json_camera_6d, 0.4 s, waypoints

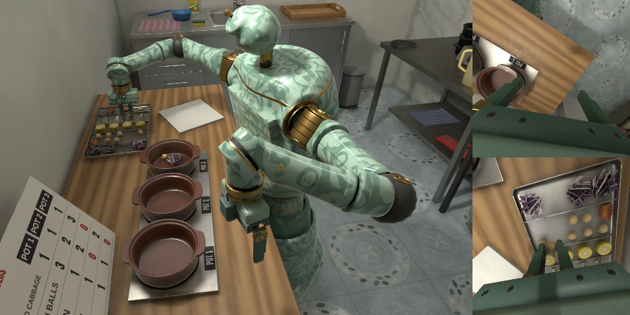R -451 -167 1378, 0 80 60, -99 10 -13, 22. L 16 161 688, 1 80 60, 45 53 -72, 110. Base. Camera 794, -1 -80 -60
{"right": {"position": [-0.451, -0.167, 1.378], "rotation": [0.166, 0.590, -0.790, -0.986, 0.102, -0.131], "gripper": 0.022}, "left": {"position": [0.016, 0.161, 0.688], "rotation": [0.894, -0.276, 0.353, 0.448, 0.530, -0.720], "gripper": 0.110}, "base": [0.000, 0.000, 0.000]}

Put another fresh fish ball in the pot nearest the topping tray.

{"right": {"position": [-0.354, -0.105, 1.266], "rotation": [0.110, 0.595, -0.796, -0.994, 0.068, -0.086], "gripper": 0.020}, "left": {"position": [0.016, 0.161, 0.688], "rotation": [0.894, -0.276, 0.353, 0.448, 0.531, -0.719], "gripper": 0.110}, "base": [0.000, 0.000, 0.000]}
